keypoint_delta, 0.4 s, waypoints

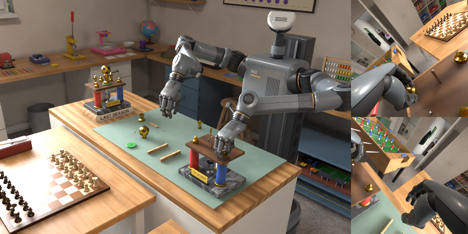R -5 547 1278, 0 100 0, -54 0 -84, 30, tips 17 24 124, 26 70 124, 6 70 124, -13 40 67. L 195 625 1073, -2 100 -3, 72 3 69, 16, tips 20 -28 123, 25 -62 125, 6 -58 124, -13 -42 57. Base. Camera 799, 1 40 91, 100 -2 0

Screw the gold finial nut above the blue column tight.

R500500500497500497502500504t500500500i500500500m500500500r500500500 L500499499490500489506501517t497465484i498521491m500514492r500499499 B500500500
